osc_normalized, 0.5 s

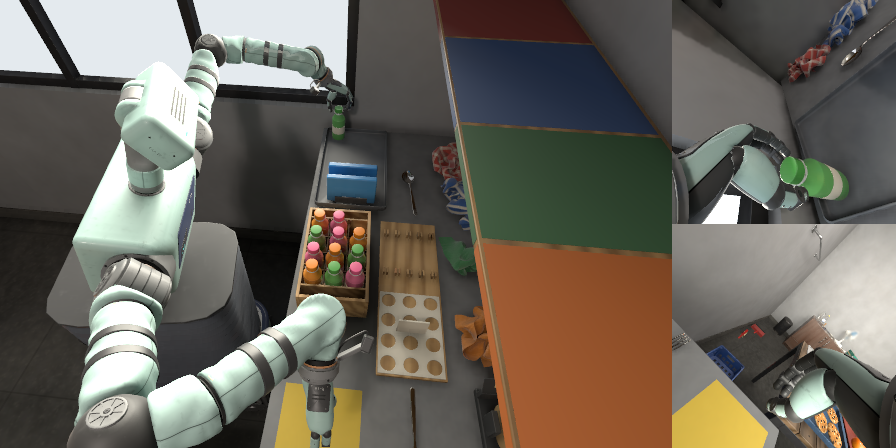R 441 -443 942, -2 -13 -99, -14 -98 14, 11, tips 13 27 105, 18 51 105, 3 52 105. L 536 550 904, -2 7 -100, -99 -15 1, 41, tips 12 -12 104, 18 -66 105, 4 -66 105. Base. Camera 449 -569 1645, 5 63 -77, 100 -6 1

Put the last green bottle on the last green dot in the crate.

[0.000, 0.000, 0.000, 0.000, 0.000, 0.000, 0.74, 0.000, 0.000, 0.000, 0.000, 0.000, 0.000, 0.000, 0.000, 0.000, 0.001, -0.012, -0.002, 0.000, 0.000, 0.000, -0.05, 0.000, 0.000, 0.000, 0.000, 0.000, 0.000, 0.000, 0.000, 0.000, 0.000, 0.000, 0.000]
